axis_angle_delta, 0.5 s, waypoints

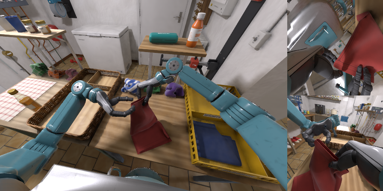R 431 64 181, -53 14 -84, 25 97 0, 0, tips 16 35 126, 21 51 126, 3 48 126. L 376 100 232, 36 -93 -4, 93 36 5, 32, tips 15 -24 125, 21 -72 125, 4 -70 125. Base. Head 9 49. Camera 146 11 561, 65 10 -75, 15 -99 0

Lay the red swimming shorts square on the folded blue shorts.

right position: 0.0 -0.2 0.1; rotation: -0.18 -0.52 -0.83 2.8; thumb: 0.1 2.5 -0.9; index: -0.2 -1.7 -0.8; middle: 0.1 -0.8 -0.4
left position: -1.4 4.3 0.2; rotation: 0.11 0.75 0.65 4.6; gripper: 4.5; thumb: 0.0 0.6 0.0; index: -0.1 -0.9 0.0; middle: 0.0 -0.6 0.0
base: 0.0 0.0 0.0
head: -0.2 0.0
